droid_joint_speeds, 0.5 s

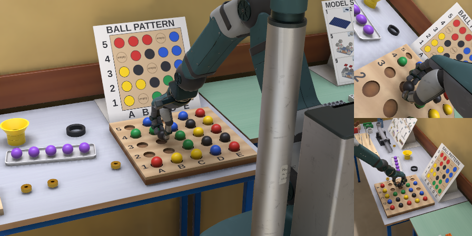R joints -3 24 114 4 0, 614 48 819, 2 0 -100, 100 6 2, 24, tips 15 26 124, 25 65 125, 7 66 125. Torso joints 485. Base. Camera -686 645 1570, 80 -40 -44, -44 -90 1

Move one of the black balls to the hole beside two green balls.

[0.00, 0.07, -0.01, -0.06, 0.00, 0.91, 0.002, 0.002, -0.001, 0.000, 0.000, 0.000, 0.000, 0.000, 0.000, 0.000, 0.000, 0.000, 0.000]
